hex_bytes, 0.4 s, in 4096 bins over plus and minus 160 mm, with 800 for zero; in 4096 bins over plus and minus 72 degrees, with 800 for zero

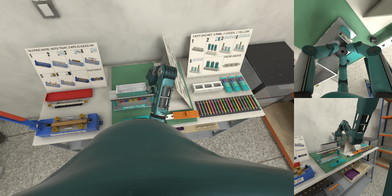R 32 662 415, -10 99 2, 39 5 -92, 18, tips 0 -18 150, 15 8 150, -14 8 150. Base. Head -7 62. Camera 824, 0 88 47, 100 0 0

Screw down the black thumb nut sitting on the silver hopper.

8038007F07D37E25F3D898007778368A2862853757862859800800800800800
